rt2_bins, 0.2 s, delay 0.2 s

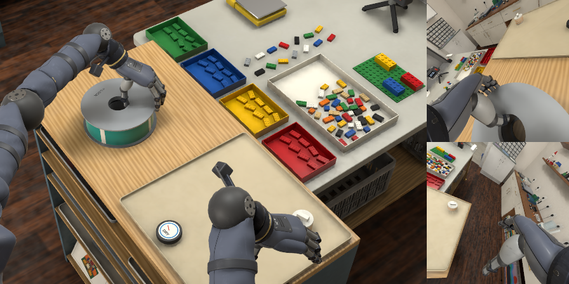R 596 5 1167, 0 0 -100, 100 0 0, 96, tips 15 -12 123, 21 106 124, 4 106 125, -13 107 122, -28 104 102. L 494 684 933, -1 -8 -100, -91 42 -2, 65, tips 15 -7 124, 21 -87 125, 4 -86 125, -12 -85 122, -28 -84 109. Camera 250 -602 2218, 22 63 -74, 95 -30 3

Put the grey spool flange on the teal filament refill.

0 128 128 128 128 128 128 0 128 128 128 128 128 128 128 128 128 128 128 128 128 128 128 128 128 128 128 128 128 67 128 140 128 128 121 128 128 122 128 128 124 128 128 126 128
